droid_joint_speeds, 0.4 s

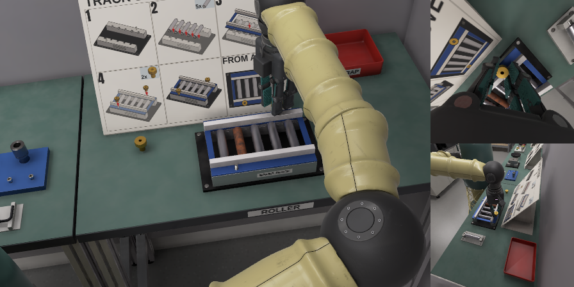R joints 113 22 79 87 111 89 -112, 780 28 936, 0 0 -100, -9 -100 0, 22. Torso joints 430. Camera 219 -543 1700, 38 55 -74, 77 -63 -7

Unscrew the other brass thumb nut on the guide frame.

[-0.09, 0.02, 0.14, 0.00, -0.09, 0.09, -1.41, 1.00, 0.000]
